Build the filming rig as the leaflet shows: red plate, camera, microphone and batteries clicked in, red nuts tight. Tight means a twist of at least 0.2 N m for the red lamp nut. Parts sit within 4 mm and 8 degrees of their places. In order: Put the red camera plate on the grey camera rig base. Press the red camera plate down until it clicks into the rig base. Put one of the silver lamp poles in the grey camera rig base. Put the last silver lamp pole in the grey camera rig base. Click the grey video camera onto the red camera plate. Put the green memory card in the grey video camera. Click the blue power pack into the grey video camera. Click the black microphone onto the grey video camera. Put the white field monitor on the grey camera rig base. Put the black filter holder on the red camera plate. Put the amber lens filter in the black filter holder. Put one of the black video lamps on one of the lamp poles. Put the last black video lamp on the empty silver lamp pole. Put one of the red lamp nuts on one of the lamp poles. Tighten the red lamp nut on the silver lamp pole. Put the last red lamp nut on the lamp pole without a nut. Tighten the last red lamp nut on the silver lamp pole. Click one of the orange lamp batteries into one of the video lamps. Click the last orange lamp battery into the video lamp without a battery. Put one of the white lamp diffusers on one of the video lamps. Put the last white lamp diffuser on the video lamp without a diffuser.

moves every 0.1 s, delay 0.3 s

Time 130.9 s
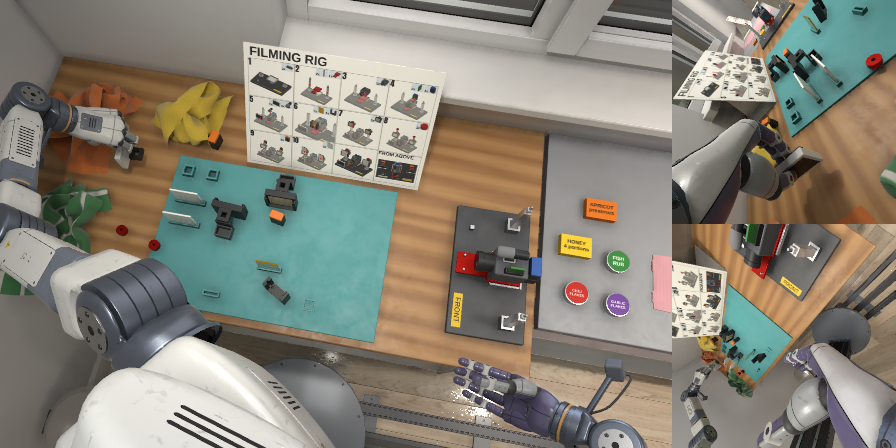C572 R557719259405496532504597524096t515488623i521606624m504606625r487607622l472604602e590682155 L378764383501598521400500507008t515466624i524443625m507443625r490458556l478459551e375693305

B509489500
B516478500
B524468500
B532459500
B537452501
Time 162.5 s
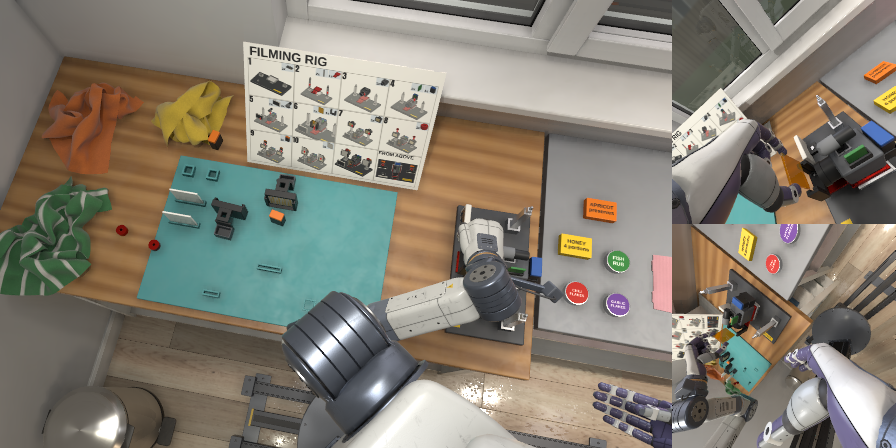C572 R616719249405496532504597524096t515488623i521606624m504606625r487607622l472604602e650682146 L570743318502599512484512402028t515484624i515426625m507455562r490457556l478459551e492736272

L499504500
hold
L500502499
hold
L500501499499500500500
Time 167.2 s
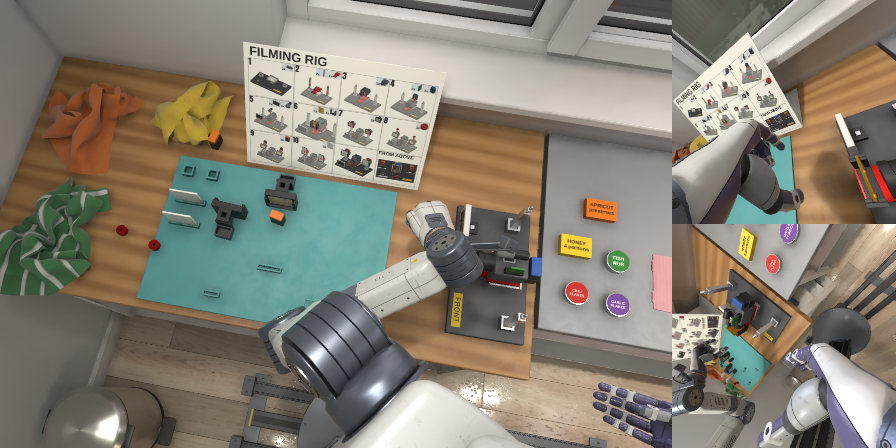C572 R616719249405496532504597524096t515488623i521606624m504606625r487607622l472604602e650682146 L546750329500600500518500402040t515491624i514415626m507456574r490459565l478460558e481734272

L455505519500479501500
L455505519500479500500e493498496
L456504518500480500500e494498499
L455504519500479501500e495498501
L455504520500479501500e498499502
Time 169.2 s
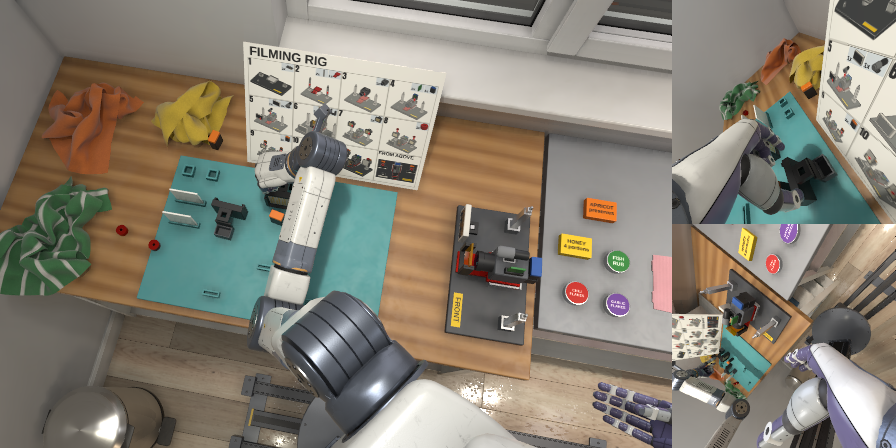C572 R616719249405496532504597524096t515488623i521606624m504606625r487607622l472604602e650682146 L468762361500600500598500483040t515491624i514415626m507456574r490460566l479461559e475732277

L499508500t500495500i500503500
L499516500i500509500
L499520500500499500500
L500517501t500496500e500501497
L500513501
L500509500t500497500
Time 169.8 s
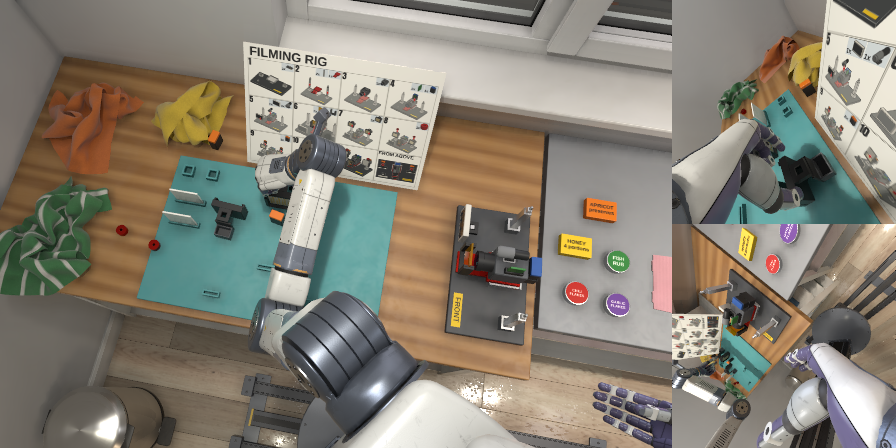C572 R616719249405496532504597524096t515488623i521606624m504606625r487607622l472604602e650682146 L468766361500600499598500483035t515487624i514419626m507456574r490460566l479461559e476732276

Lt500499500i501504499
Lt500493499i501510498m500500498r500500499l500500499
L500500500t500498500i501500500m499500500r500500501l500500501
Li500496500
Lm500500501r500500501
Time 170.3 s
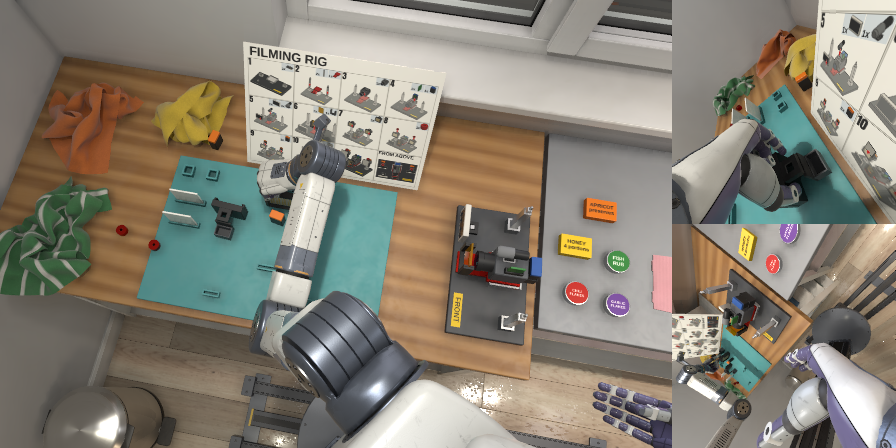C572 R616719249405496532504597524096t515488623i521606624m504606625r487607622l472604602e650682146 L468771361500600500599500483028t515483624i515425626m507456574r490460566l479461559e476732276

Lt500496500i499504500
Lt500495500i499504500
Lt500495500
Lt500496500i500504500
Lt500496500
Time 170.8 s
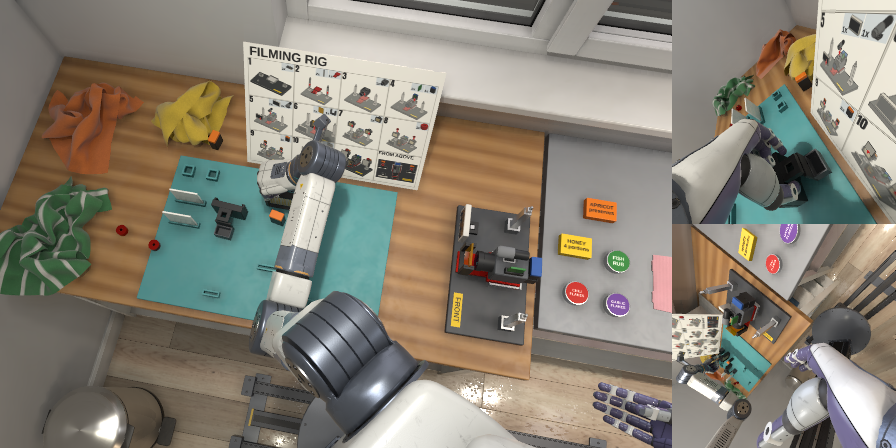C572 R616719249405496532504597524096t515488623i521606624m504606625r487607622l472604602e650682146 L468771361500600500599500483025t515480624i515426625m506456574r490460567l479461560e476732276

Lt500496500i500504500
Lt500496500i500504500
Lt500499500i500504500
Lt500498499i500502499
Lt501490497i502509497m500500498r500500498l500500498
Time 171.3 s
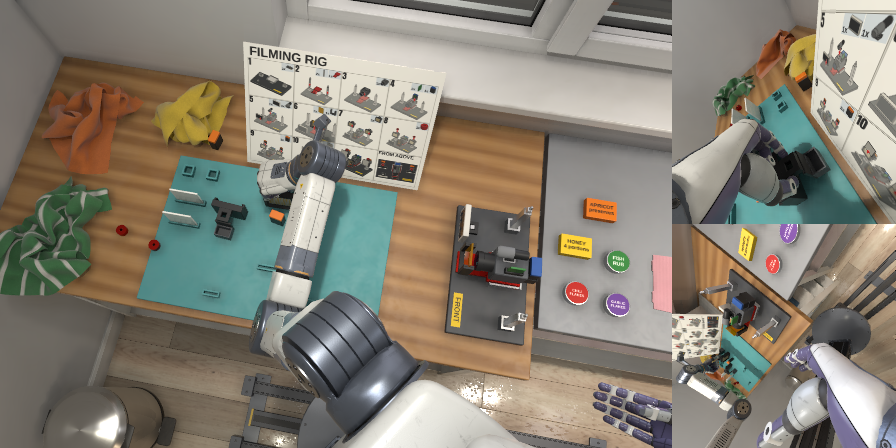C572 R616719249405496532504597524096t515488623i521606624m504606625r487607622l472604602e650682146 L468771361500600500599500483015t515474624i515432625m507456574r490460567l479461560e476732276

Lt502482495i503516495m500500497r500500497
Lt502480494i503518494m500500497r500500497l501500497
Li502518495m500500497r500500497
L500499500m500500497r500500497l501500497
L500495500m500500497r500500497
L501488500500501500500m500500497r500500497l500500498
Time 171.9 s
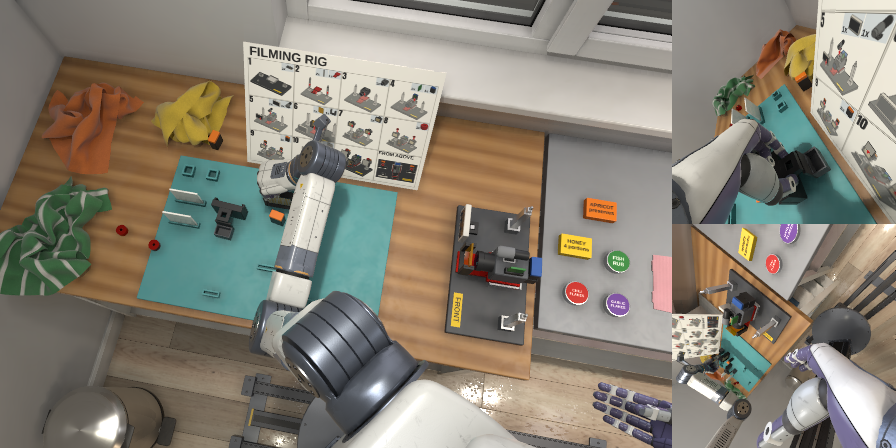C572 R616719249405496532504597524096t515488623i521606624m504606625r487607622l472604602e650682146 L468771361500600500599500483011t515471624i516434625m507456572r490460564l479461558e476732276

L508474499500504500500m500500497r500500497l500500498
L519464496500508500500
L534465493500513500500i503518494m500500497r500499498l500499498
L546473491500517500500e500500499
L555481492500519500500e503501501
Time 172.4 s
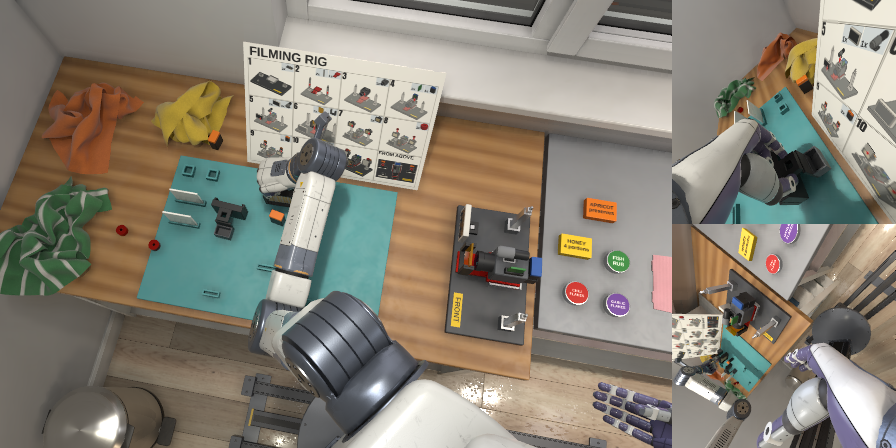C572 R616719249405496532504597524096t515488623i521606624m504606625r487607622l472604602e650682146 L469767361500600500598500482011t515471624i515434625m507456567r490460560l479460554e476732276

L557485493500519500500m500499498r499499499l500499499
L558486493500519500500
L557486492500519500500
L557486492499519500500r500499499l500499499
L556485492499519499500
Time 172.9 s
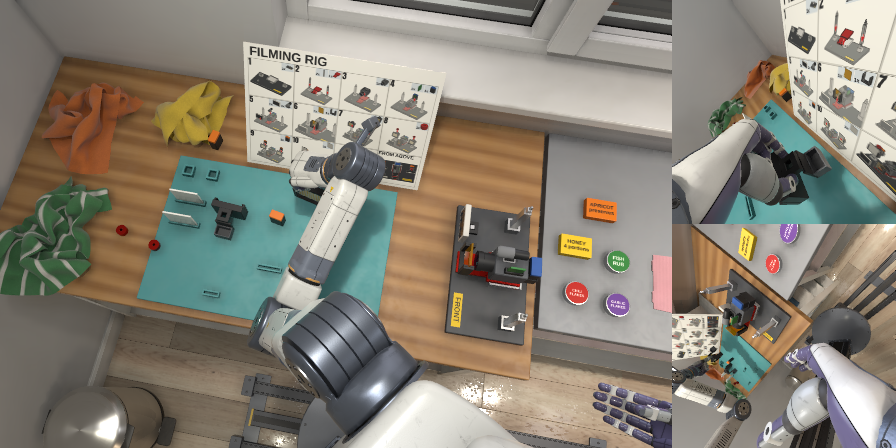C572 R616719249405496532504597524096t515488623i521606624m504606625r487607622l472604602e650682146 L491754358500600500590500456011t515471624i516434625m507456564r490459558l479459552e477732277

L555486492500519499500
L556486491500520499500
L555487491500519500500
L555485491500519500500
L555485491500519499500
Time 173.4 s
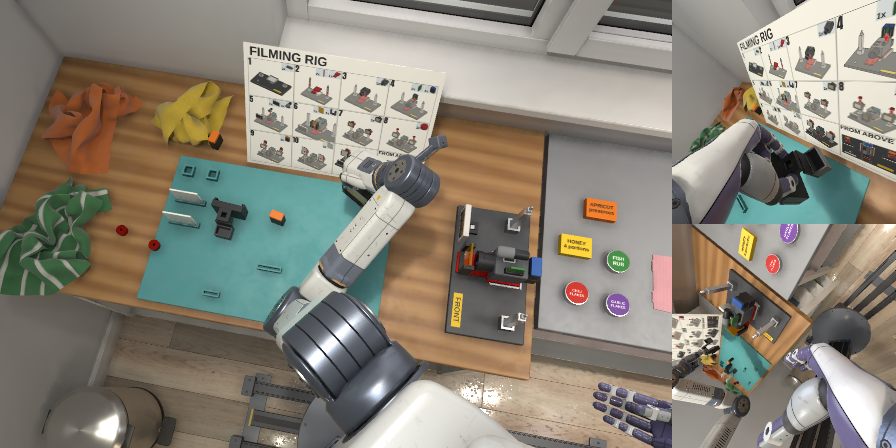C572 R616719249405496532504597524096t515488623i521606624m504606625r487607622l472604602e650682146 L518747355500600500572500430012t515471624i516434625m507455562r490458556l478458551e485734281

L556485490500519499500
L557485490499519499500
L557486491499519500500
L557486492500519500500
L557486492500520499500
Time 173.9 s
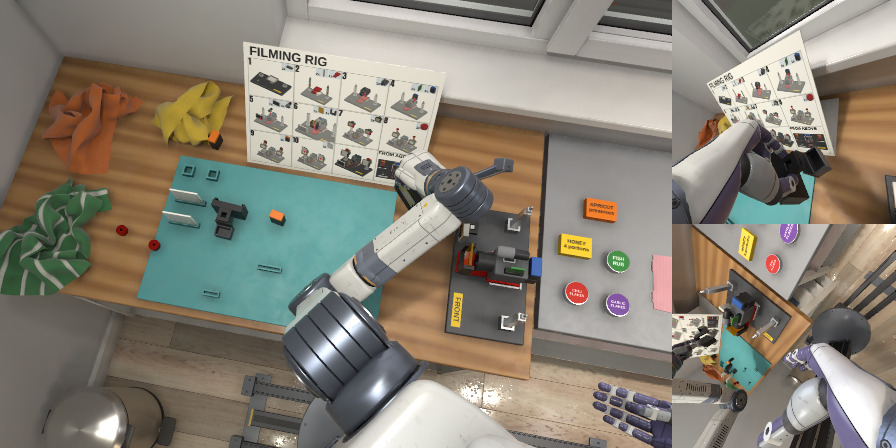C572 R616719249405496532504597524096t515488623i521606624m504606625r487607622l472604602e650682146 L545741351500600501546501411012t515471624i516434625m507455562r490458556l478458551e496733288

L557486491500520499500
L557486490500520499500e532490513
L556486490500519499500
L555486491500518499500
L550491492500515499500
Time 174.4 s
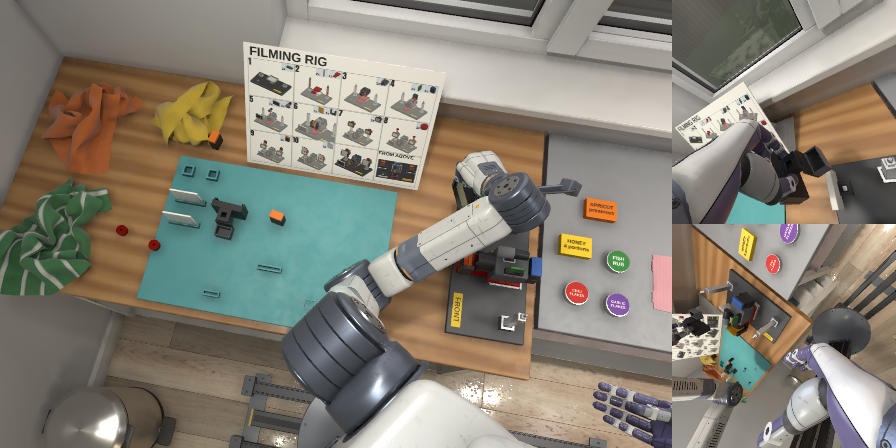C572 R616719249405496532504597524096t515488623i521606624m504606625r487607622l472604602e650682146 L572734347500600500515500401012t515471624i516434625m507455562r490458556l478458551e512731294

L543497493500511500500
L527505496
L512509499
L501509500500500499500
hold
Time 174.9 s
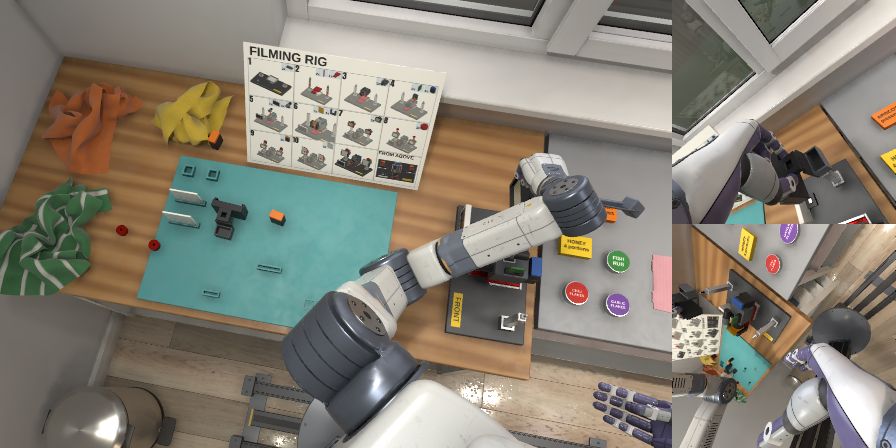C572 R616719249405496532504597524096t515488623i521606624m504606625r487607622l472604602e650682146 L599729342499600500487500401012t515471624i516434625m507455562r490458556l478458551e529725298

hold
hold
hold
L500502500501501502500
L500503499502501504500
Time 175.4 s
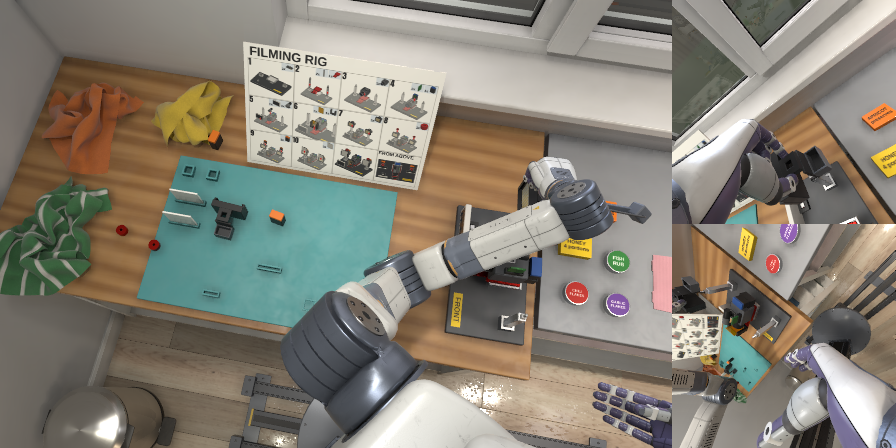C572 R616719249405496532504597524096t515488623i521606624m504606625r487607622l472604602e650682146 L600732342500600500487500401012t515471624i516434625m507455562r490458556l478458551e528726297

L500505499502502505500
L500505499502501504500
L500505500501501503500
L500506500
L500513500
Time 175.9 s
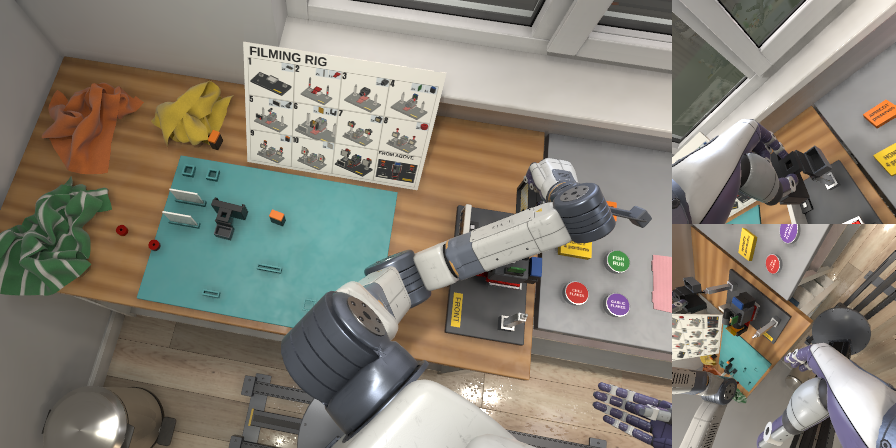C572 R616719249405496532504597524096t515488623i521606624m504606625r487607622l472604602e650682146 L600733342495600502485501401012t515471624i516434625m507455562r490458556l478458551e528725297

L499521500
L499525500
L499522500
L500514500
hold
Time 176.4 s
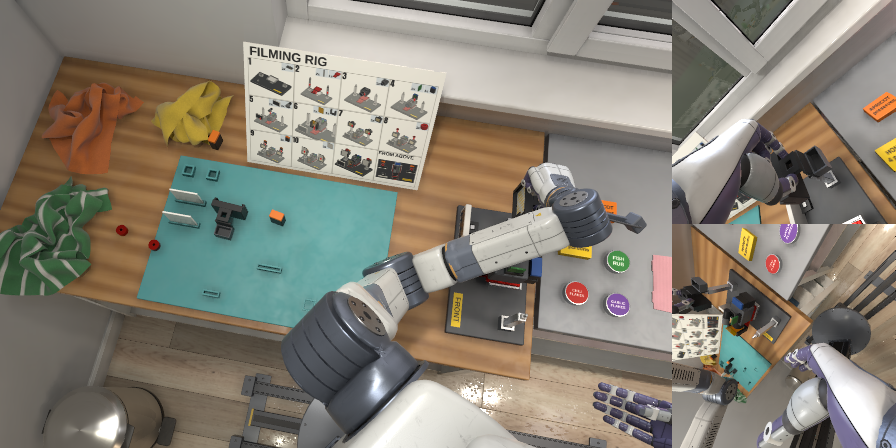C572 R616719249405496532504597524096t515488623i521606624m504606625r487607622l472604602e650682146 L600740342493600503485502401012t515471624i516434625m507455562r490458556l478458551e526727296

hold
hold
L500501499
L500503500t502482495r500499499
L500506500
L500506500e496500501
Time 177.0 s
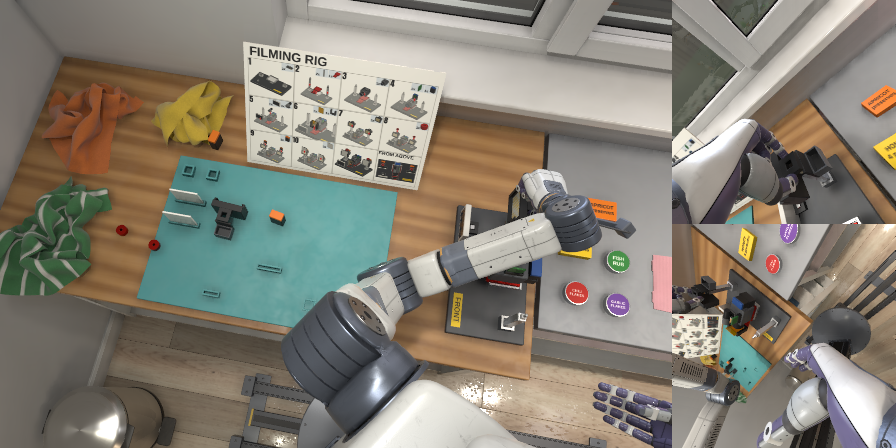C572 R616719249405496532504597524096t515488623i521606624m504606625r487607622l472604602e650682146 L600744342494600503484502401012t515471624i516434625m507455562r490458556l478458551e525728295

L500506500e496500501
L500506500e497500501
L500507500
L500507500
L500506500
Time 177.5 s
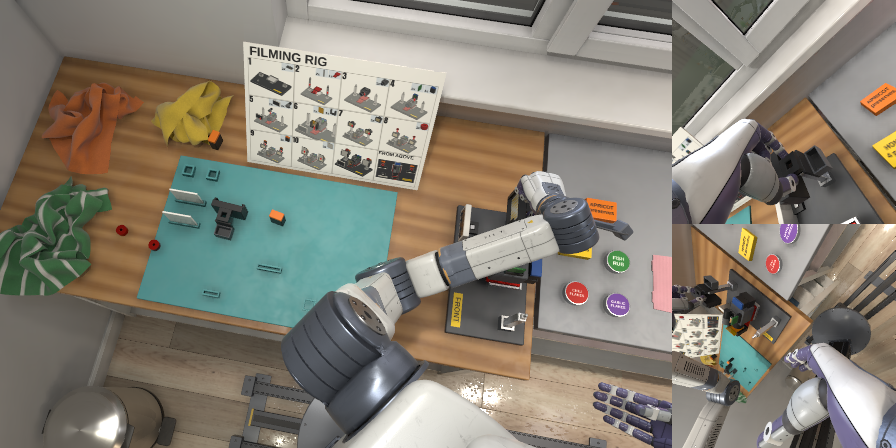C572 R616719249405496532504597524096t515488623i521606624m504606625r487607622l472604602e650682146 L600747342494600503484502401012t515471624i516434625m507455562r490457556l478458551e524728295

L500506499e496500503
L500506499e495499507
L500505500e495498509
L500504500e496498507
L500502500
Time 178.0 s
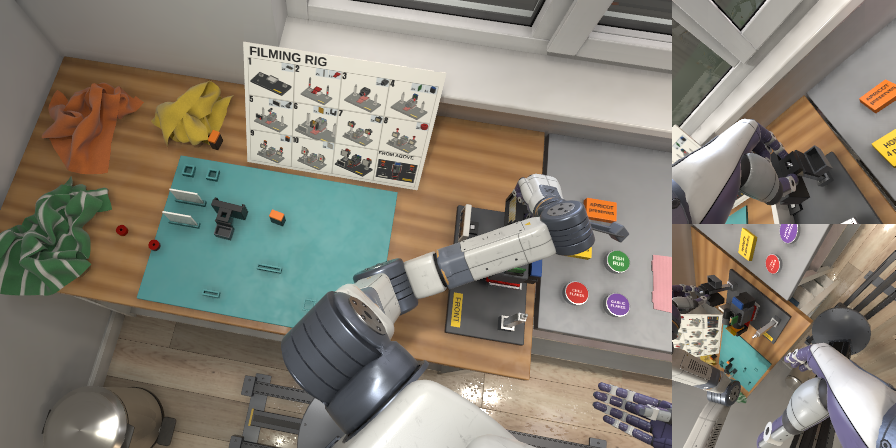C572 R616719249405496532504597524096t515488623i521606624m504606625r487607622l472604602e650682146 L600750342494600503484502401012t516471624i516434625m507455562r490457556l478458551e523728294

hold
hold
Lt501491498i501509498
Lt500501500i500501500
L500499500t500502500i500498500
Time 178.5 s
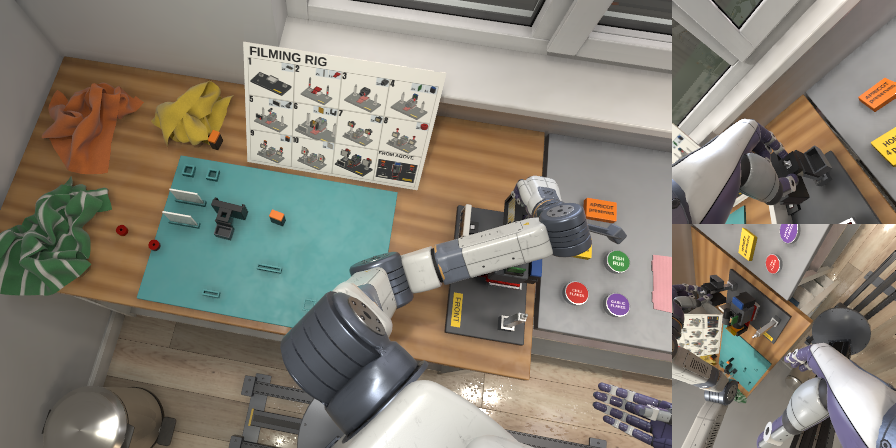C572 R616719249405496532504597524096t515488623i521606624m504606625r487607622l472604602e650682146 L600752342494600503484502401012t515471624i516434625m507455562r490457556l478458551e521728297

L500497500t500504500i500496500
L500491500t500509500i500492500m500501503r500501502l500501501
L498485500i500492500m500501507r500502506l501502505
L487477500500503499500t500505500i500496500m500502507r500501504l500501503
L472474500500507499500m500501507r500501503l501502505
L454483501500512500500m499500505r500501505l500500503
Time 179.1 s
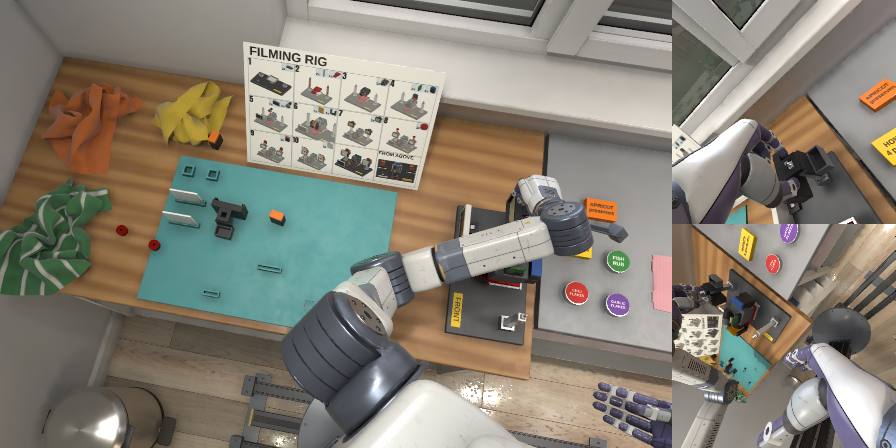C572 R616719249405496532504597524096t515488623i521606624m504606625r487607622l472604602e650682146 L600749342494600503484502401024t515480624i515426625m507456566r490459558l478459552e522727298

L443495502499516500500
L439503502499518500500m500499502r500500504l500500502
L440504501499518499500e421493503
L442505501500518500500
L442506502500518500500l500500501
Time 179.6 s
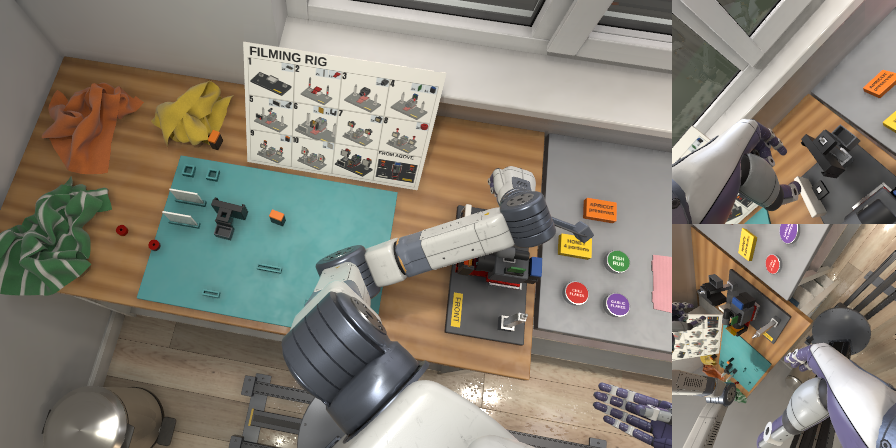C572 R616719249405496532504597524096t515488623i521606624m504606625r487607622l472604602e650682146 L579743342495600503465501406026t515482624i515425625m506457573r490460565l478460558e499729300

L442507503499518500500
L441507502499518500500l501501501
L441507502499517499500
L440507502499517499500
L440507502499518500500
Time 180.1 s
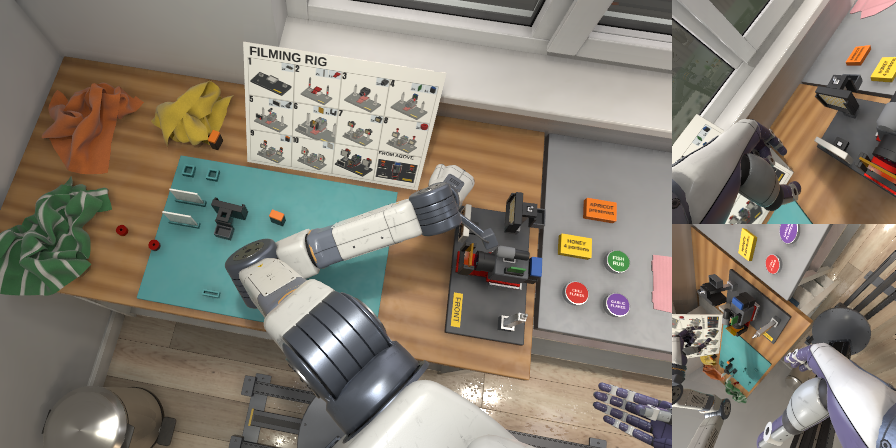C572 R616719249405496532504597524096t515488623i521606624m504606625r487607622l472604602e650682146 L554745343496600504441501419026t515482624i515425625m506456574r490460566l478460559e467721300

L441506502499518500500
L442506501499518500500e456445479
L441506501499517500500e467460470
L440506501499517500500e478479462
L438506501499517500500e486495457
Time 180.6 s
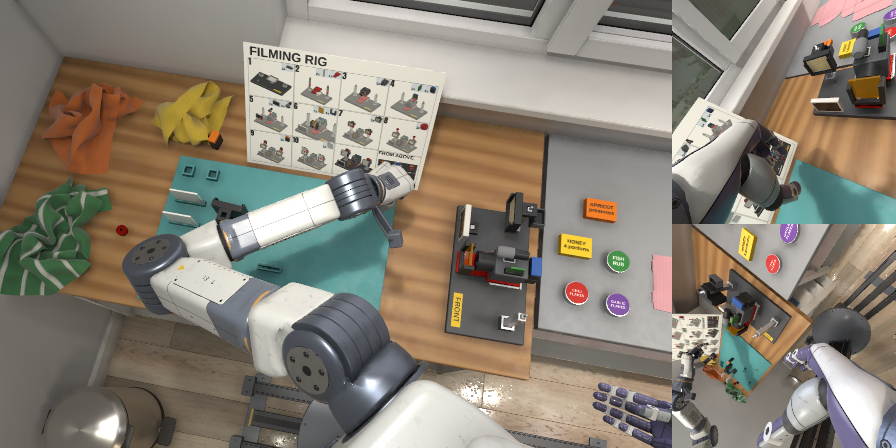C572 R616719249405496532504597524096t515488623i521606624m504606625r487607622l472604602e650682146 L525748343498600504420501440026t515482624i515425625m506456574r490460566l479461560e435695293

L438505502499518500500e495509458
L440506502499518500500e504521463
L442506503499519500500e510528471
L442508503499519500500e515531481
L442508503499519501500e515528492
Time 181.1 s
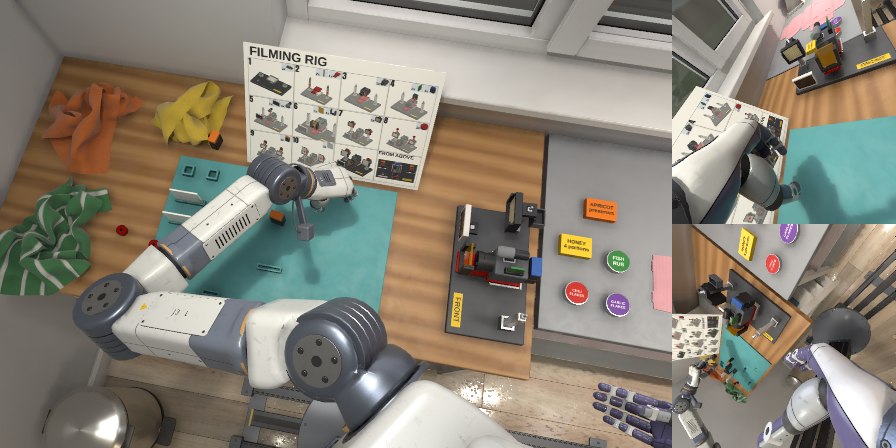C572 R616719249405496532504597524096t515488623i521606624m504606625r487607622l472604602e650682146 L496750344500600503406501465026t515482624i515425625m506456574r490460566l479461560e424686275

L442509503499519501500e508514503
L442509502498519501500
L441508502498519501500
L441507502499518501500
L443507502499517501500
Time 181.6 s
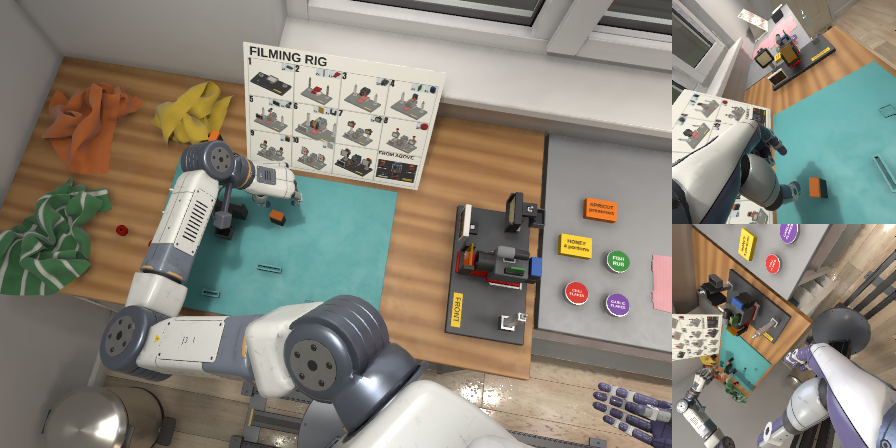C572 R616719249405496532504597524096t515488623i521606624m504606625r487607622l472604602e650682146 L465754345501600502400501498026t515482624i515425625m506456574r490460566l479461560e429697268

L451510501499514501500
L462514500499509501500
L477516499500505502500
L490514500
L498509500
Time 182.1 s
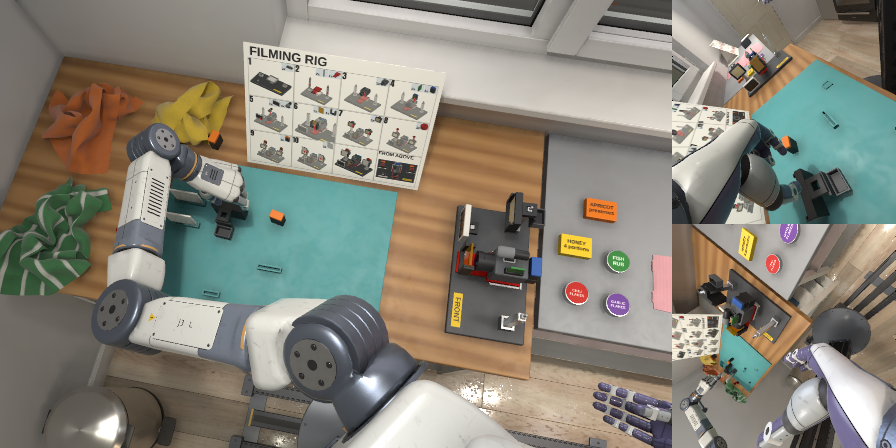C572 R616719249405496532504597524096t515488623i521606624m504606625r487607622l472604602e650682146 L442758345501600501402501521026t515482624i515425625m506456574r490460566l479461560e428693276

L500504500
hold
hold
L500508500499500500500
L500516500
L500520501
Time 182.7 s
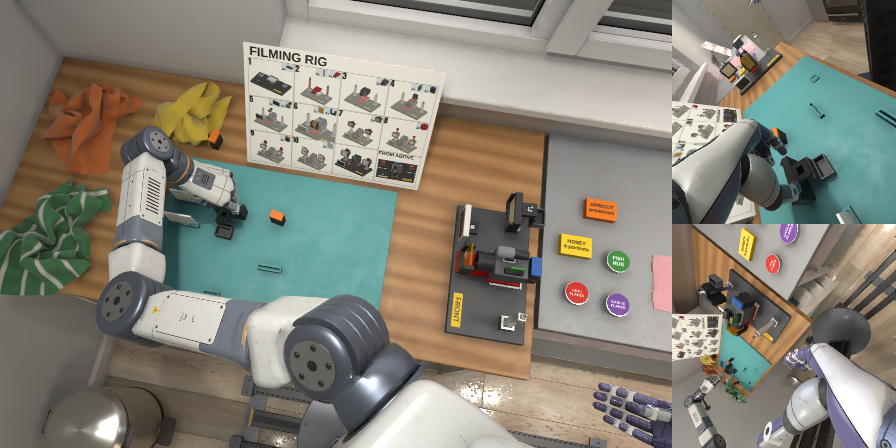C572 R616719249405496532504597524096t515488623i521606624m504606625r487607622l472604602e650682146 L438763345500600501403500524026t515482624i515425625m506456574r490460566l479461560e428693279

L500518501
L500513501
L500508500
L500504500
hold
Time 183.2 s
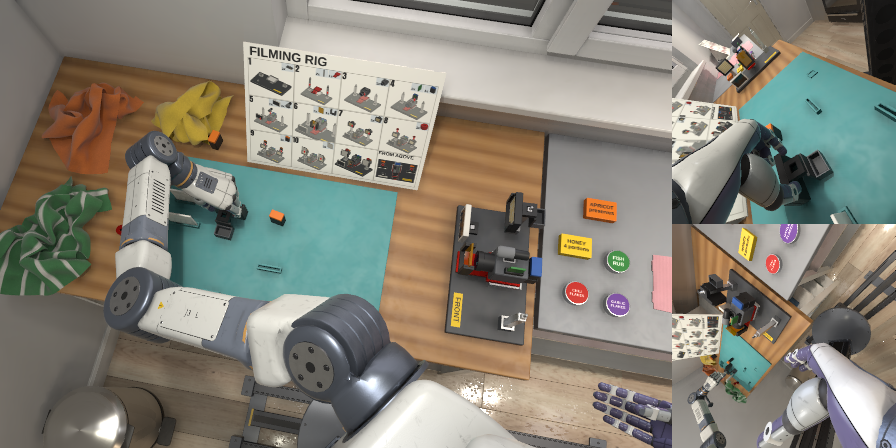C572 R616719249405496532504597524096t515488623i521606624m504606625r487607622l472604602e650682146 L438769345500600500403500524026t515482624i515425625m506456574r490460566l479461560e430696281

hold
hold
Lt500495500i500504500
hold
Li500504500
Lt500496500i500504500
